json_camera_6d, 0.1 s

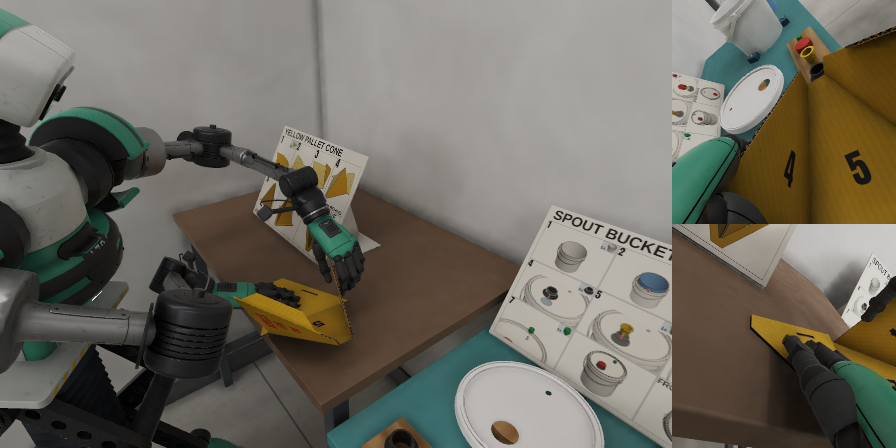R -183 219 914, 31 82 48, 93 -37 3, 29, tips 56 104 74, 28 143 97, 6 153 102, -18 146 97, -40 122 85. L -3 122 831, 7 88 47, -68 -30 67, 32, tips 11 -25 124, 22 -75 126, 4 -69 125, -12 -70 121, -28 -72 109. Base. Camera 1392, -4 -88 -46
{"right": {"position": [-0.183, 0.219, 0.914], "rotation": [-0.202, -0.441, 0.874, 0.928, -0.372, 0.027], "gripper": 0.029, "thumb": [0.056, 0.104, 0.074], "index": [0.028, 0.143, 0.097], "middle": [0.006, 0.153, 0.102], "ring": [-0.018, 0.146, 0.097], "little": [-0.040, 0.122, 0.085]}, "left": {"position": [-0.003, 0.122, 0.831], "rotation": [-0.728, 0.363, -0.582, -0.683, -0.300, 0.666], "gripper": 0.032, "thumb": [0.011, -0.025, 0.124], "index": [0.022, -0.075, 0.126], "middle": [0.004, -0.069, 0.125], "ring": [-0.012, -0.070, 0.121], "little": [-0.028, -0.072, 0.109]}, "base": [0.000, 0.000, 0.000]}

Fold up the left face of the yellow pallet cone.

{"right": {"position": [-0.178, 0.231, 0.917], "rotation": [-0.192, -0.448, 0.873, 0.952, -0.300, 0.055], "gripper": 0.014, "thumb": [0.056, 0.105, 0.074], "index": [0.026, 0.141, 0.100], "middle": [0.001, 0.125, 0.123], "ring": [-0.018, 0.147, 0.095], "little": [-0.040, 0.122, 0.085]}, "left": {"position": [-0.001, 0.162, 0.838], "rotation": [-0.826, 0.291, -0.482, -0.562, -0.365, 0.743], "gripper": 0.016, "thumb": [0.011, -0.025, 0.124], "index": [0.022, -0.060, 0.124], "middle": [0.004, -0.070, 0.125], "ring": [-0.012, -0.070, 0.121], "little": [-0.028, -0.072, 0.109]}, "base": [0.000, 0.000, 0.001]}
